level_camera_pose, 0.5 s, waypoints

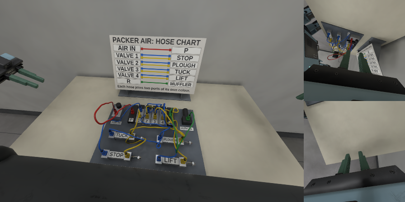R 554 277 236, -17 98 1, 9 1 100, 26. L -474 271 330, 75 66 0, 0 0 100, 26. Base. Head 5 50. Camera 523, 0 76 64, 100 0 0
R639569309483598501509501600026 L381568333575566500500500600026 B500500500 E500500

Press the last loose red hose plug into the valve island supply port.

L380568332575567500500500600026
